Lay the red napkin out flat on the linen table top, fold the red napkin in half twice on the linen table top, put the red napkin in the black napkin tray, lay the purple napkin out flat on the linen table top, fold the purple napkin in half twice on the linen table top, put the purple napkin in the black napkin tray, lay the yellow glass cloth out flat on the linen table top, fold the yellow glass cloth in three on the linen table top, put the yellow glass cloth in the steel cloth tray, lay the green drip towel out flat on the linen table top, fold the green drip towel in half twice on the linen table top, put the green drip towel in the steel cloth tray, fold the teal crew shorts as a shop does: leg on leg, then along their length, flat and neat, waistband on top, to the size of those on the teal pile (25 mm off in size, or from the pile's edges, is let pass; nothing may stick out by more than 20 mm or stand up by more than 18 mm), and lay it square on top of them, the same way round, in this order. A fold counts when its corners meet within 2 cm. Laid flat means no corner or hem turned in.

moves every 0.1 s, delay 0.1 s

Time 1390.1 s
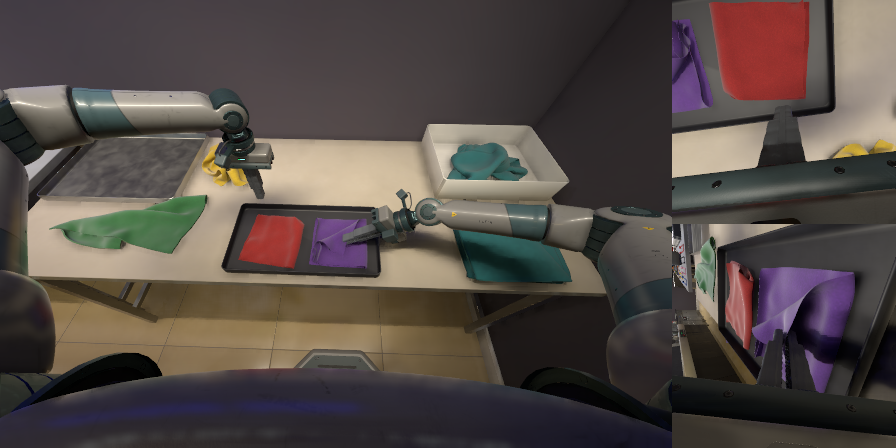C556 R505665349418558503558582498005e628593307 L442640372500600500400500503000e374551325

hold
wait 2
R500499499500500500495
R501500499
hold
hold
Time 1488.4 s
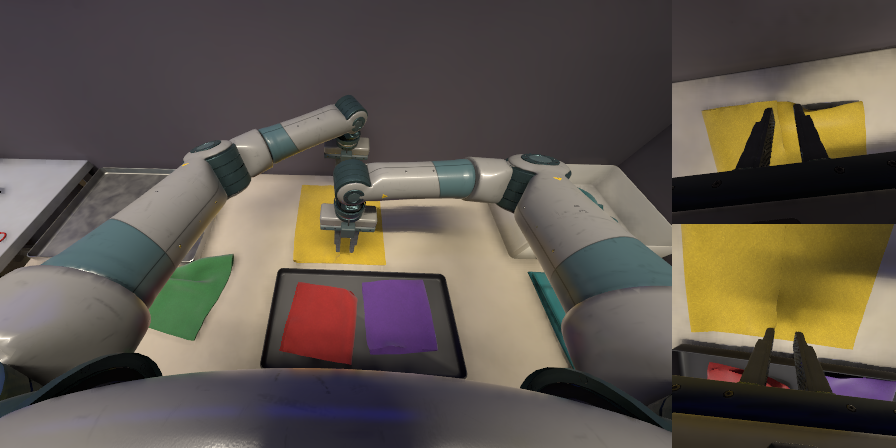C556 R504655336498600500600502496028e591586333 L505654405497599516600504497028e440585341

R488524507
R493522503500499496500 L499499499
R500515498
R503508494
R505503491
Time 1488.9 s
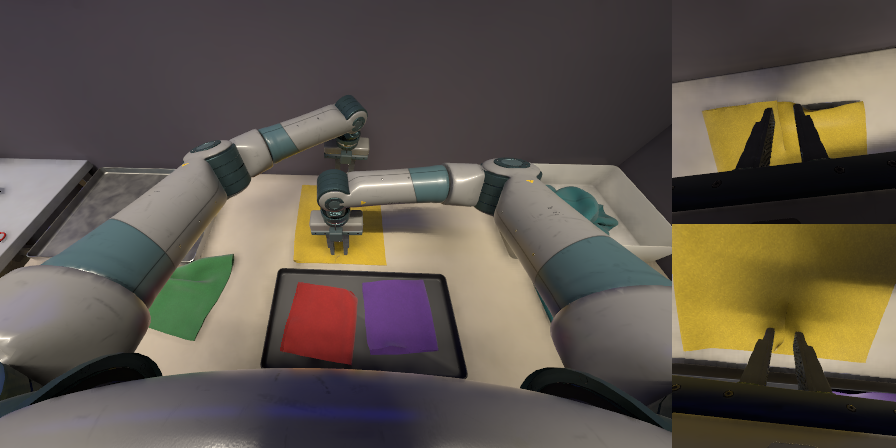C556 R501664337506600499600494497028e582589334 L505654405497599516600504497028e440585341

R506501489
R506500488
R506501488
R505502489
R505503490
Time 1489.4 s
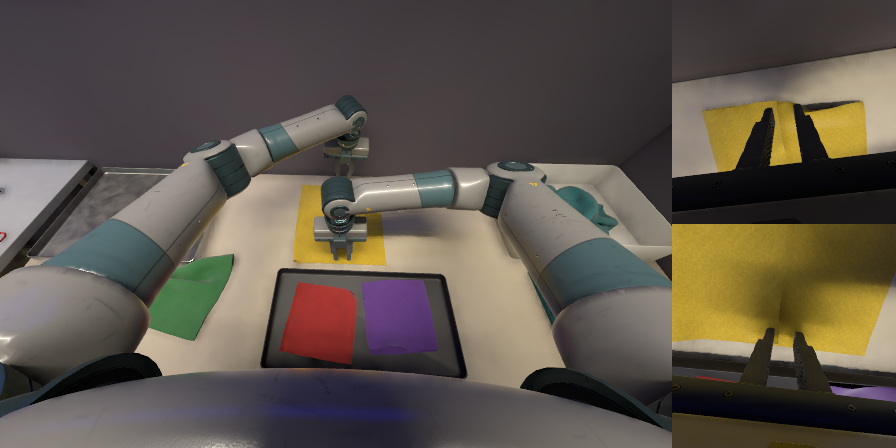C556 R504665333505600500600495497028e584591333 L505654405497599516600504497028e440585341

R503499493
R501493496
R500488498
R499487499
R500490499
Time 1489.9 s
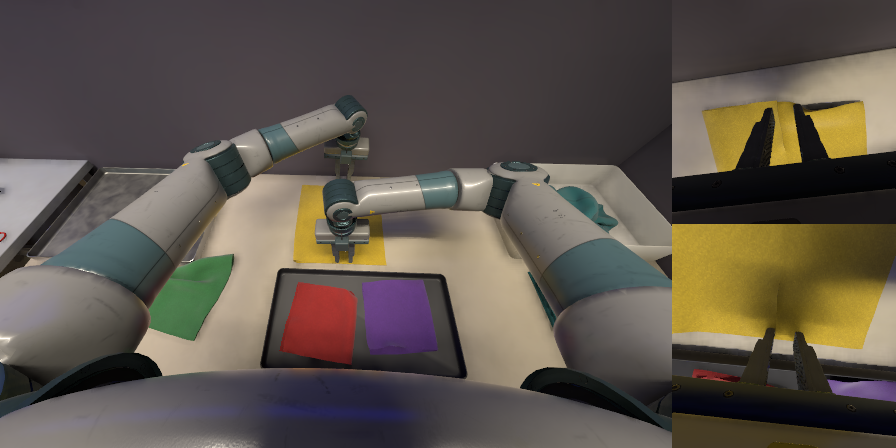C556 R505663331505600500600495497028e585590333 L505654405497599516600504497028e440585341

hold
hold
hold
hold
R493498501500501502506 L494506498495500499505
R487497504500501503511 L488512498491500499510
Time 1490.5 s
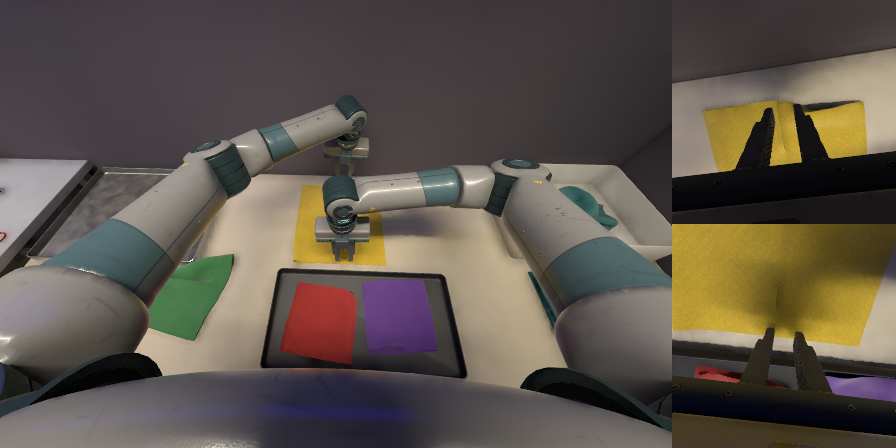C556 R505662332505600499600495497028e585589333 L505654405497599516600504497028e440585341

R483496506501500504500 L483518498488500498500
R483496506501500504500 L482518498488500498500
R487497504 L486513497491500498500
R492498502500500502500
hold
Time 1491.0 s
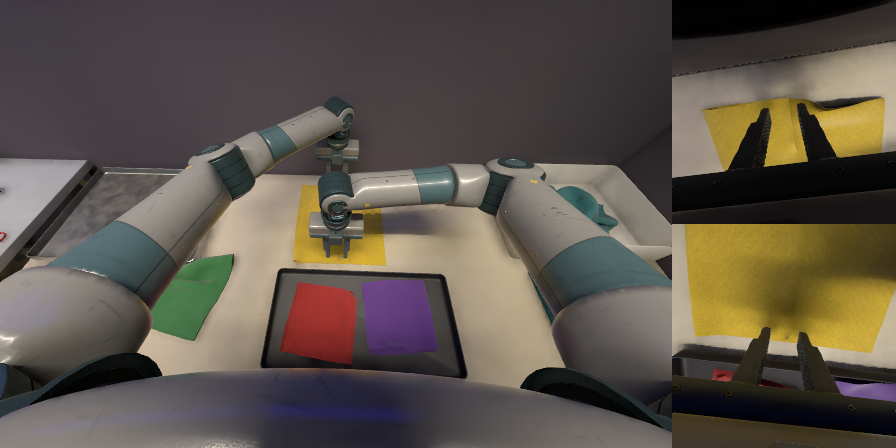C556 R499661334500600500600500496039e583589333 L499661404499600500600501497038e442587340

hold
hold
R500502498 L499501499
R500504498 L499504500500500500505
R500508498 L500508499
R499510498500500500504 L500511499
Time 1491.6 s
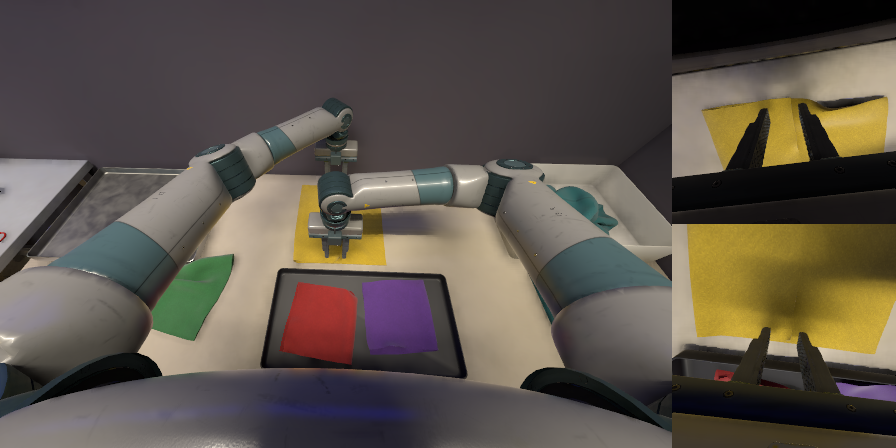C556 R498661334500600500600500496039e583589333 L498662404499600500600501497043e442587340

R499512498 L500512498500500500497
R499513498 L499512498
R499511499500500501497 L499510498
R500509499 L499508499
hold
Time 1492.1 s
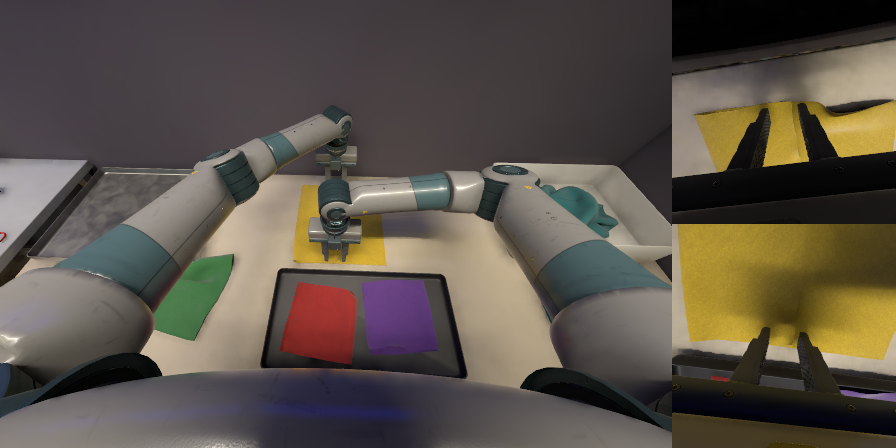C556 R498666333500600499600500496040e582592332 L498667404499600500600501497040e443589339

hold
hold
R500503500500500499500
hold
hold
R500502499500500499494 L499503499500500500493
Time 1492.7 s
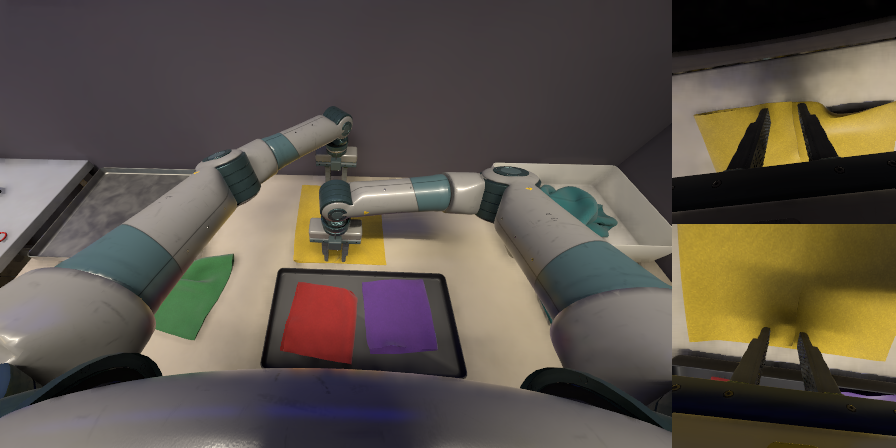C556 R498667334499600500600501496040e583593333 L498667405499600500600501497040e444589340

R499502499500500499490 L498503500500500500490
R498502499 L497503499
R497502499500500499493 L497503499500500499492
R497502499 L495503499
R497502499500500500495 L496503499500500499495
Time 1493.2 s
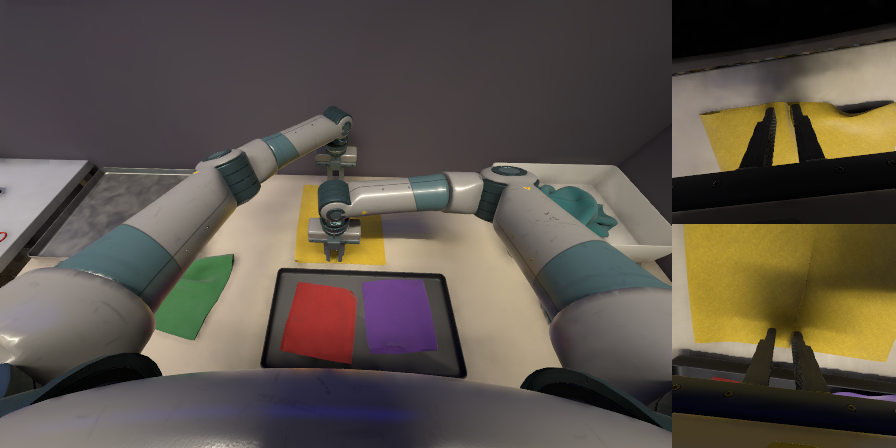C556 R497667334499600500600501497023e582593333 L497667405498600500600502497023e444589340

R496502499 L495503499
R496502499500500500494 L495503499500500500495
R496502499 L494503499
R496502499500500499495 L494503499500500500495
R495502499 L494503499
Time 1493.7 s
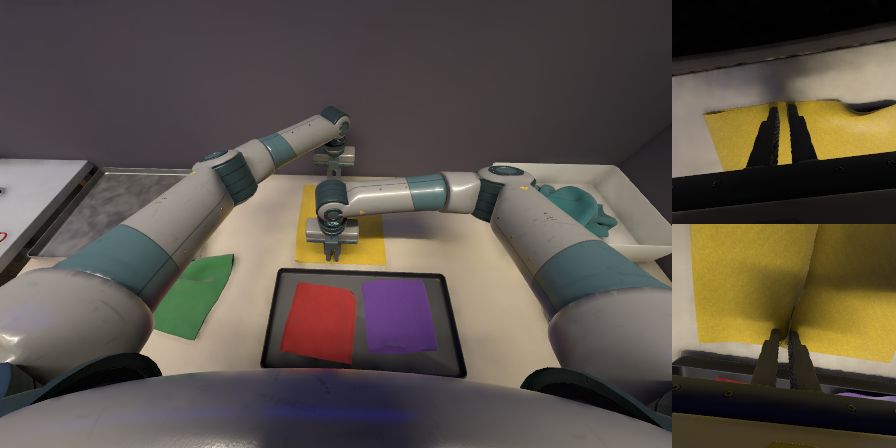C556 R496667334499600500600501497014e581593333 L496667405499600500600501497014e442590340

R495502499500500500495 L494503499500500500495
R495502499500500500495 L493503499500500500495
R496504499 L493503499
L494503499
hold
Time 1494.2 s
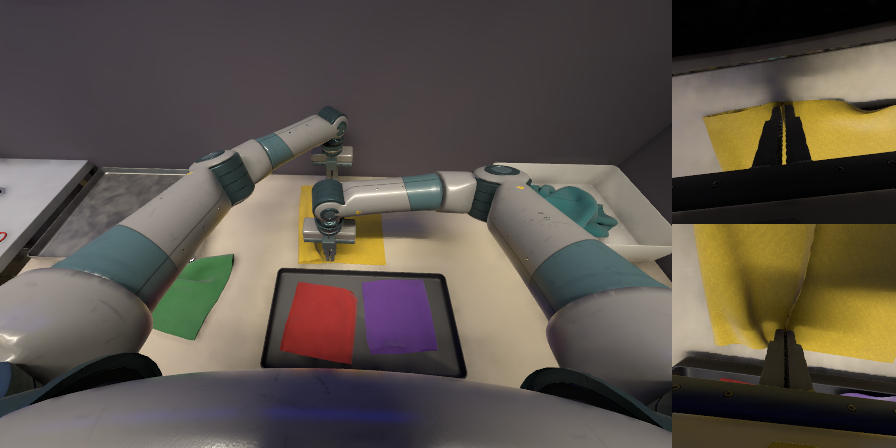C556 R494667334499600500600501497003e579593333 L495667405499600500600501497006e440590340

L496503499500500500490
R499502499
L498503499
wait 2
R499498498 L498498498
R498492498 L497492498
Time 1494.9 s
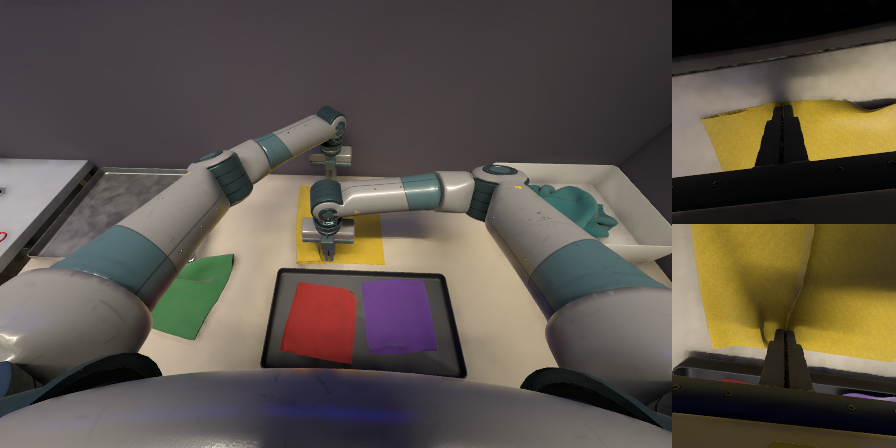C556 R493667334499600500600501497003e578593334 L494667405499600500600501497002e440590340

R494481498500500499500 L494482499500500499500
R490470499500500497500 L491471499500500498500
R483463499500500496500 L484462499499500496500e475484505
R477460500500500495500 L478459499499500495500
R471461501500500494500 L471461500499500494500
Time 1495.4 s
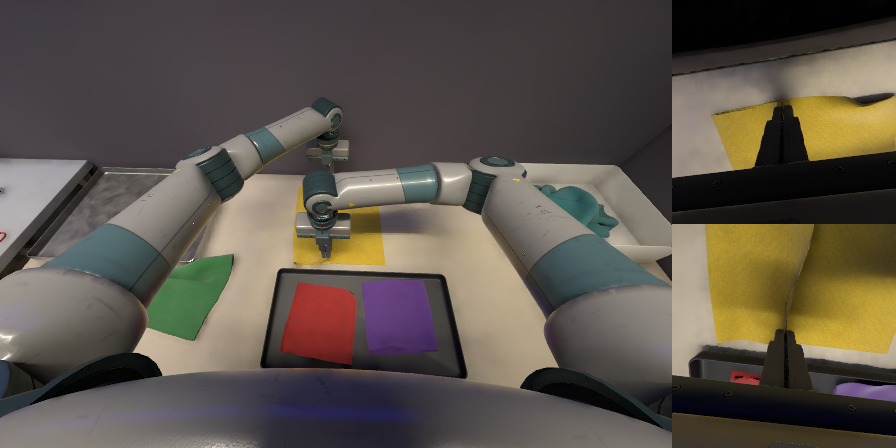C556 R491659334502600500600498496002e574588336 L491659404501600501600499497002e434587340

R467464501499500494500 L469464500499500494500
R468471500499500494500 L470471500499500494500
R474478500 L476479500
R484487499500500497500 L485487499500500497500
hold
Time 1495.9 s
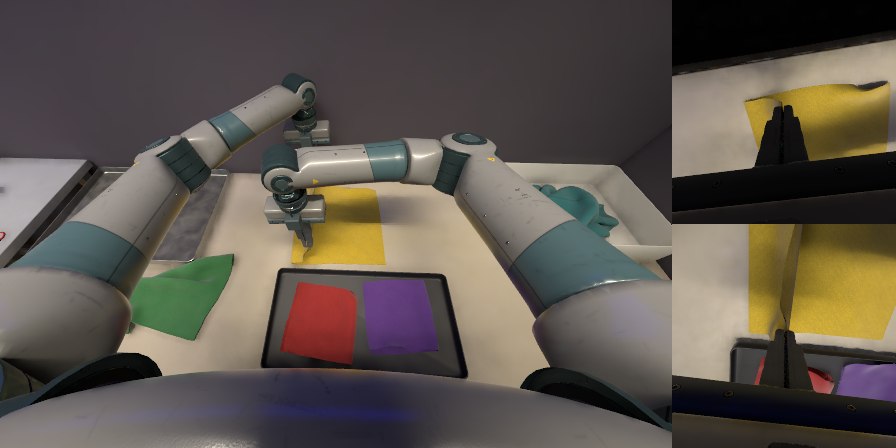C556 R479645334510600499599490497002e557579340 L480645405509600500600491497002e419582340

L499497499
hold
hold
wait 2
R502500499
hold
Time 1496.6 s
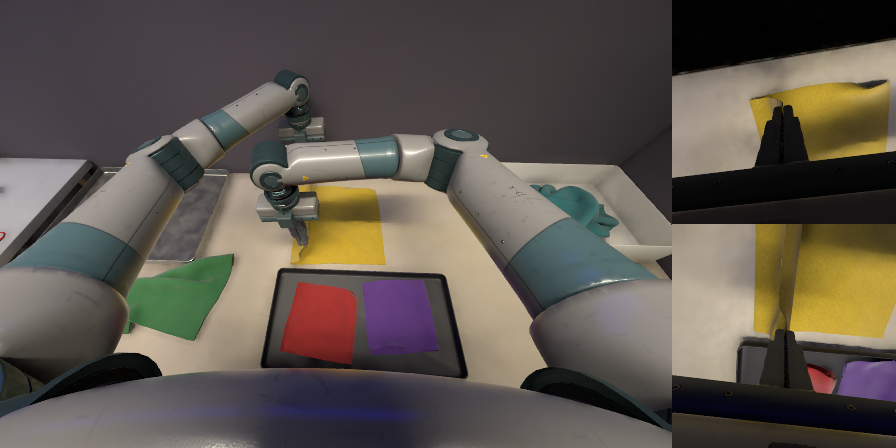C556 R477643334511599499599489496002e554578340 L478644405510599500599490497002e417582339

hold
hold
hold
B500502500
B500512500
B500528500
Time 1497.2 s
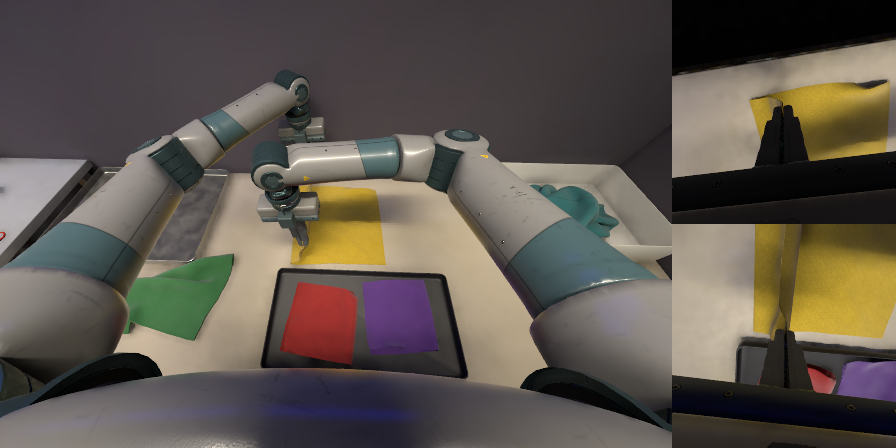C556 R477644334511599499599489497002e554578340 L478644405510599500599490497002e417582339

B500541499
B500546500
B500542500
B500530500
B500513500
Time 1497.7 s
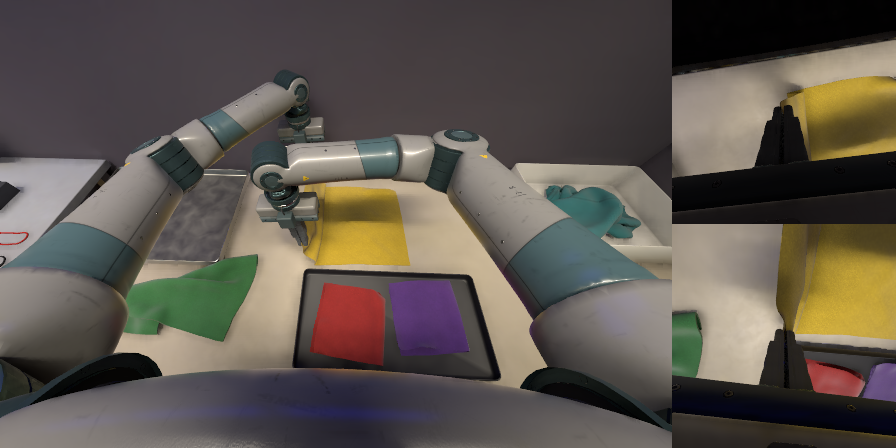C556 R478644334511599499599489497002e556578340 L478644405511599500599489497002e419582339

hold
hold
hold
hold
hold
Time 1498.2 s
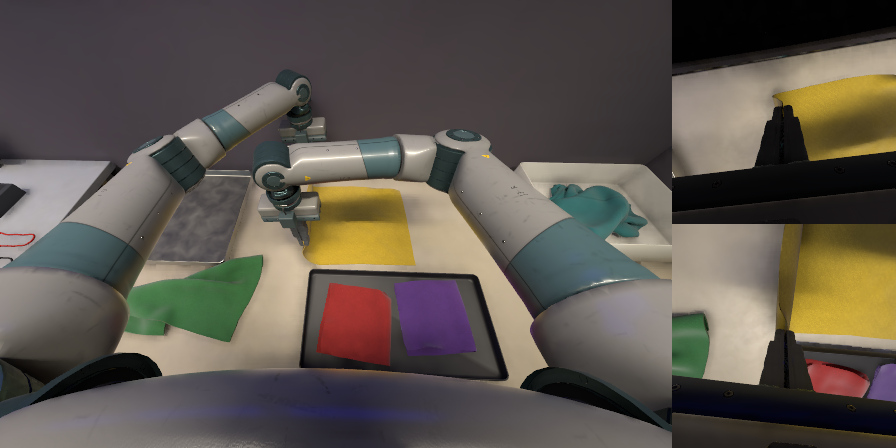C556 R477644334510599499599490496002e553578340 L478644405509600500599491497002e416582339

hold
hold
hold
hold
hold
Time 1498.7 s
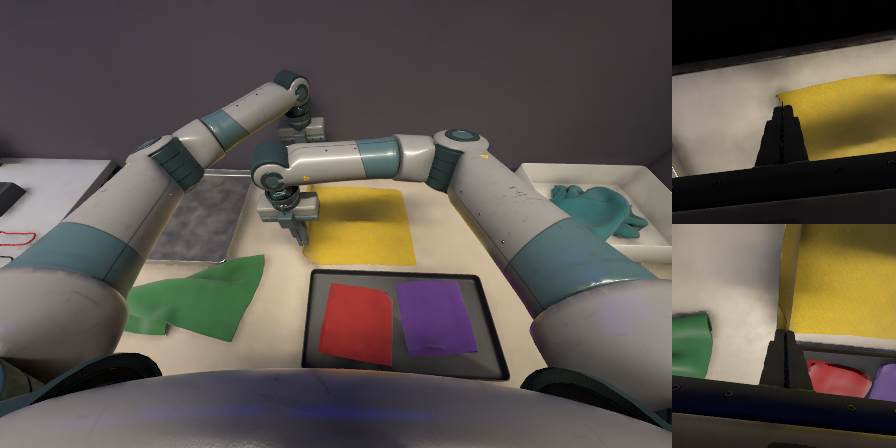C556 R477644334511599499599489496002e554578340 L478644405510599500599490497002e417582339

hold
hold
R496502499500500498500 L498501499500500497500
R491506499500500495500e478491501 L495504499500500494500
R483512499500500490500e460486500 L489510499500500490500
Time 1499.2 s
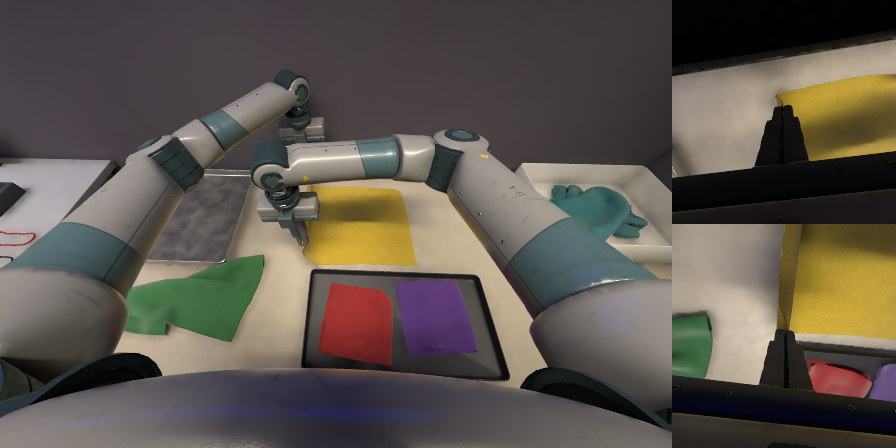C556 R477644334511599499599489496002e554578340 L478644405511599500599489497002e416582339

R477517500500500487500 L484515500499500487500
R474520500500500487500 L479519500499500486500
R474522500500500487500 L477522500499500486500
R475524500500500489500 L477524499500500488500
R477526500501500490500 L479526499500500489500
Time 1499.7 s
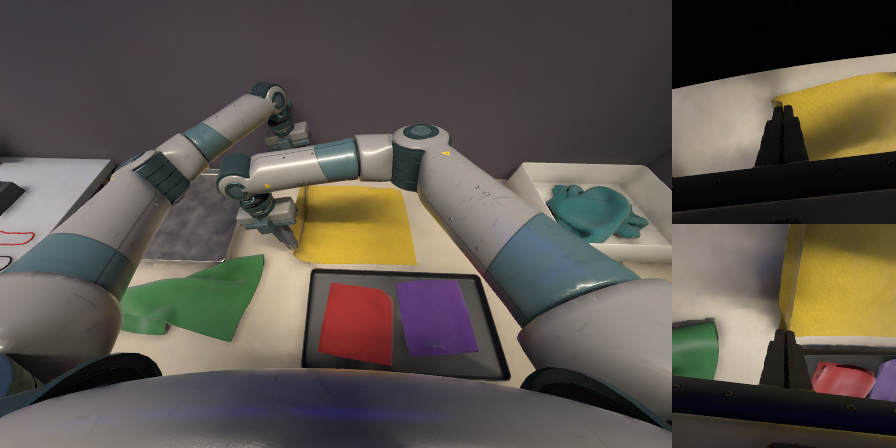C556 R468650335527596498596473497002e534575337 L472650405527596498596473497002e408588334

R480525500501500491500 L482525499500500491500
R484524499501500493500 L485523499500500492500
R490519499501500495500 L490519500
R495514499 L495513499501500497500
R498508499 L499507499
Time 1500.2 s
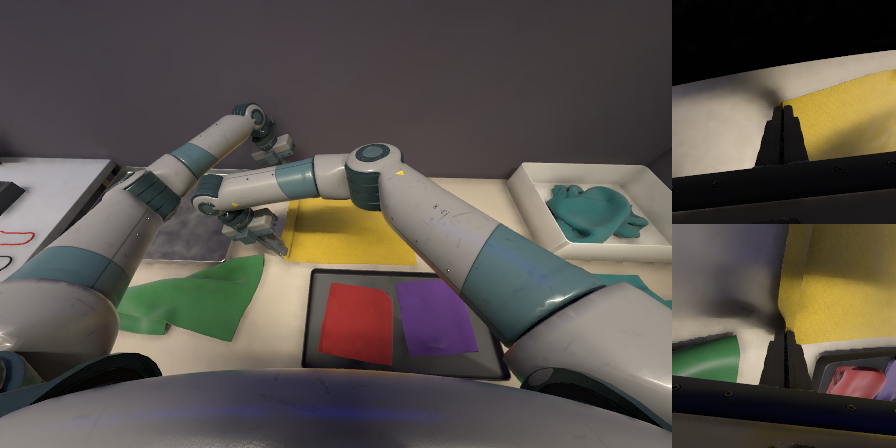C556 R460661335540592498592460496002e516580330 L464660405540592498592460497002e402595329

R500503499500500500500
R500500499
L500499499
hold
hold
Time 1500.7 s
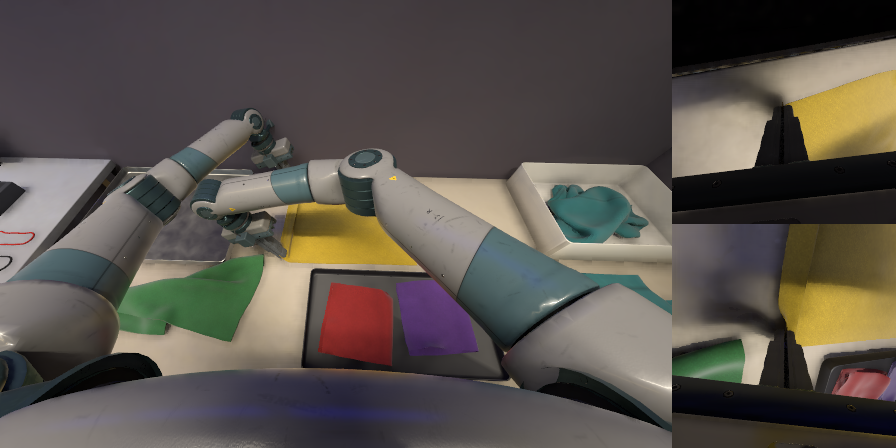C556 R459663335541591498591459496002e514581329 L463662405540591499591460496002e401597328

L501499499
hold
L502499499
R502498499
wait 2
R501499499
hold
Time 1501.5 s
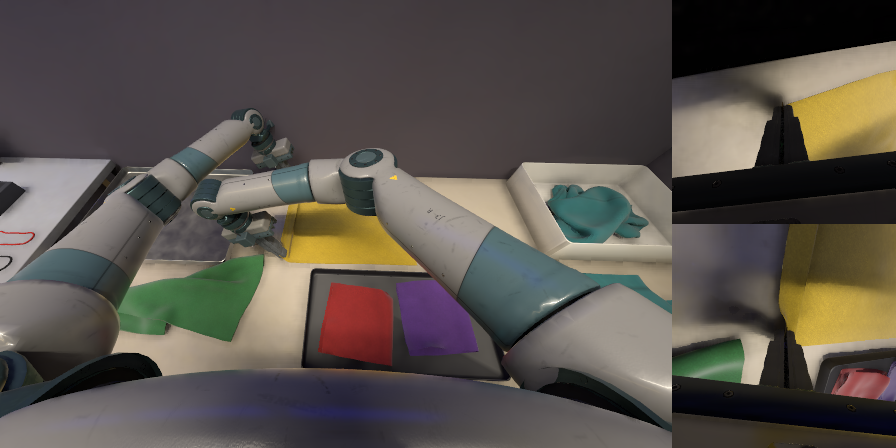C556 R460663335541591498591459496002e515581329 L464663406540591499591460496002e402597328

hold
R500497499500500502516 L501497499500500501517
R499495500500500504522 L499495499500500504522
R493494500501500510500 L493493499500500510500
R486494500501499515500 L485493499500500515500
R481494500501500519500 L481493500501500519500e507481511
R480493500501500520500 L480493500501500520500
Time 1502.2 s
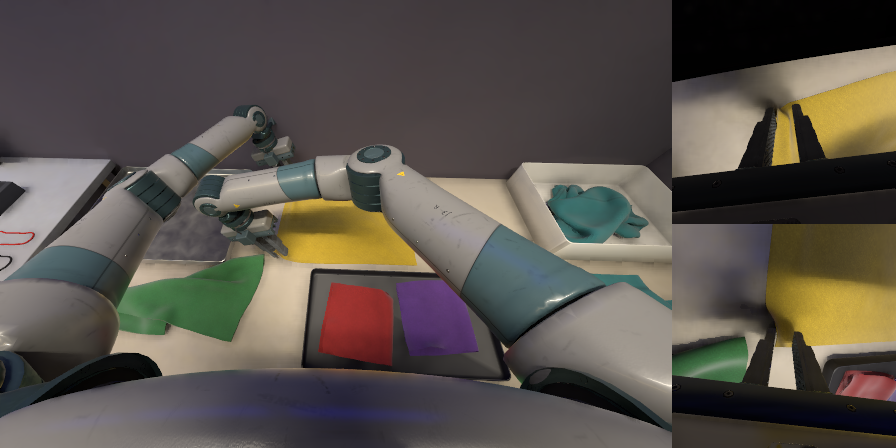C556 R457662335532595499595468496024e519580331 L462661406532595499595468496024e402594330

R484489499501500518500 L484488500501500518500
R489483499500500516504 L488483499500500516505
R494479499500500512500 L494478500500500512500
R498477499500500508497 L498477499500500508497
R501480498500500505500 L501480499500500505500
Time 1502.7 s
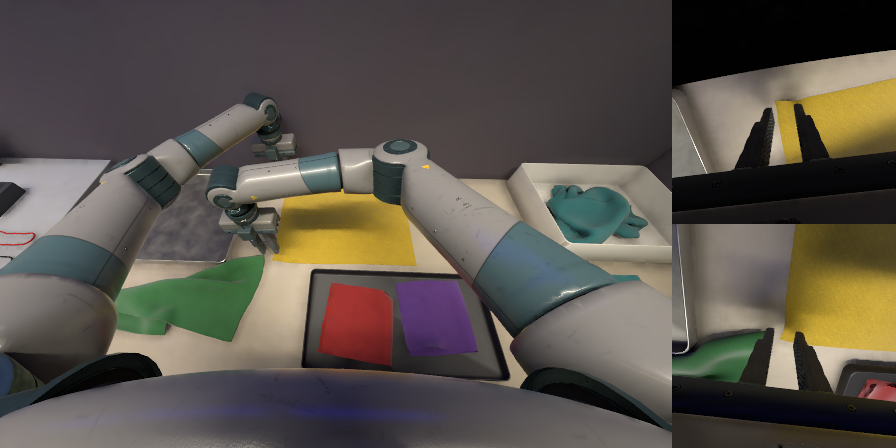C556 R451657335509600500600491496028e529580335 L455657406509600499600491496029e404588333

R502484498500500503500 L501484498
R502490499 L501489499500500502500
L501494499
hold
hold
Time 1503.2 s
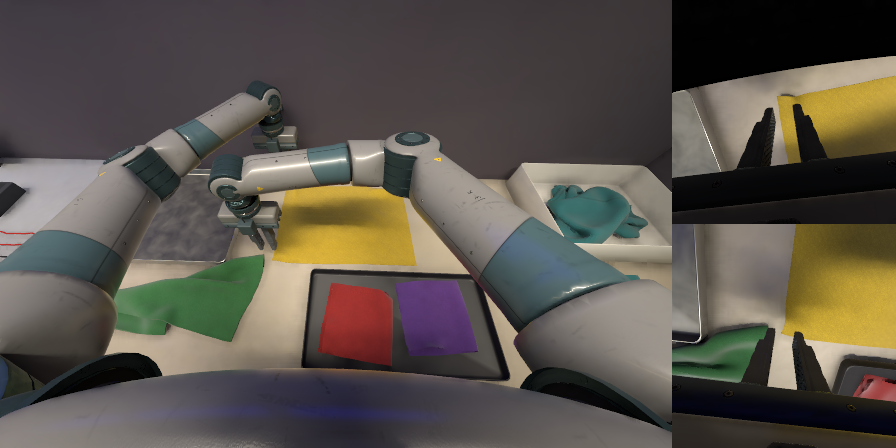C556 R451652335504600500600496496026e533577337 L455651406504600499600496496026e405584335

B500499500
B500491500
B500477500
B500462500
B500450500
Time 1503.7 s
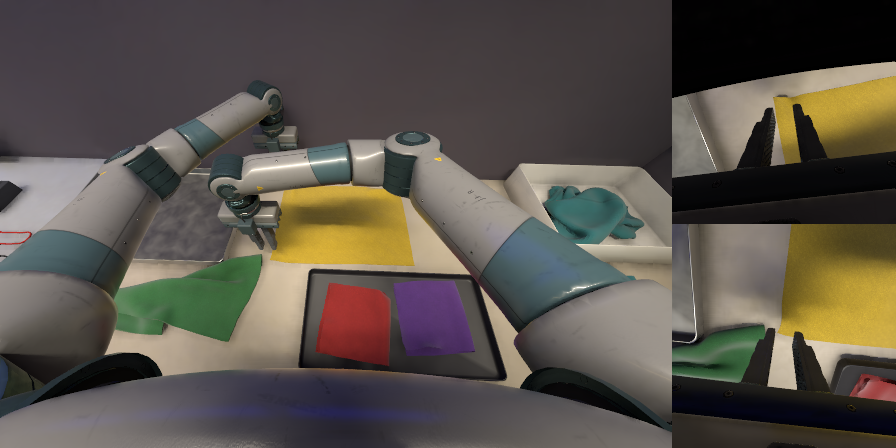C556 R452652335505600500600495496026e536577337 L456652406504600499600495496026e408584335

B500445500
B500446500
B500453500
B500465500
B500481500
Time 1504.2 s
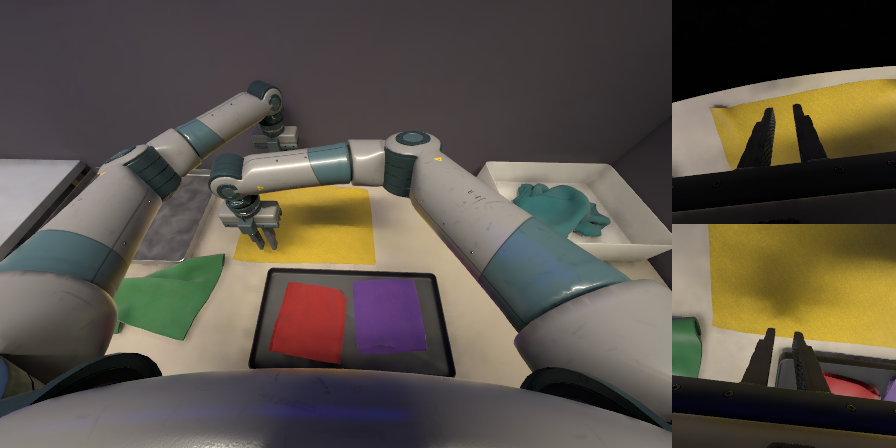C556 R450651335503600500600497496026e531577337 L454651406503600499600497496026e404584335

hold
R497500499
hold
hold
R504498499
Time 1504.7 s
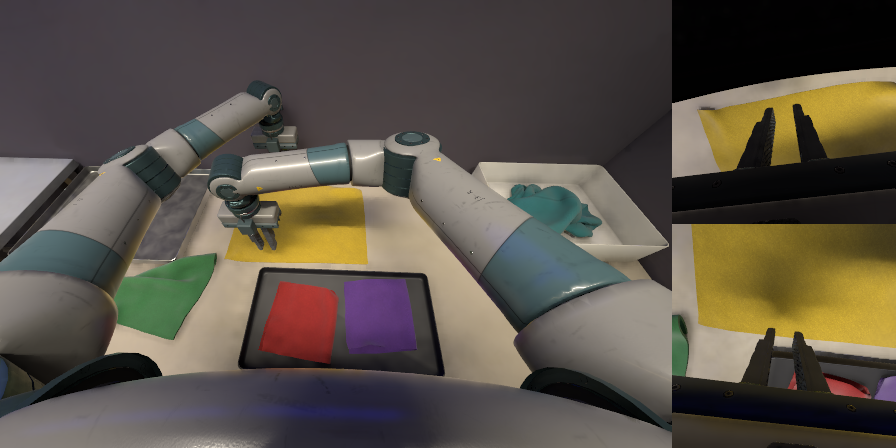C556 R451652335504600500600496496026e534577337 L455651406504600499600496496026e406584335

hold
hold
hold
hold
hold
